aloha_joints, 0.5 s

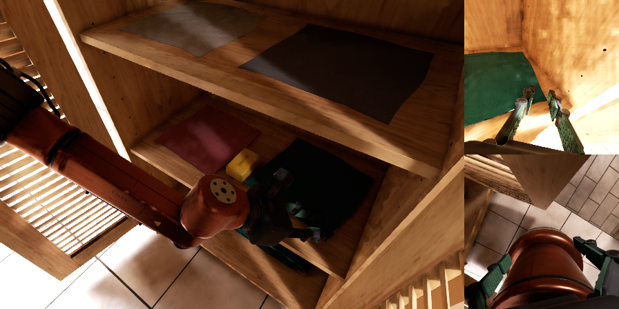R joints 0 15 -59 107 2 -91 60, 267 -54 20, 0 0 -100, 0 -100 0, 138. L joints 1 31 -36 82 -48 -28 -91, 560 303 50, 82 4 -58, 4 -100 0, 33. Torso joints 297. Camera 346 69 550, 10 68 -73, 99 -17 -2
[0.015, 0.538, -0.634, 1.436, -0.837, -0.491, -1.586, 0.24, 0.005, 0.264, -1.024, 1.873, 0.033, -1.584, 1.047, 1.00, 0.297]

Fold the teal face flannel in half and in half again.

[0.063, 0.534, -0.642, 1.360, -0.812, -0.445, -1.584, 0.23, 0.005, 0.264, -1.024, 1.872, 0.034, -1.584, 1.047, 1.00, 0.297]
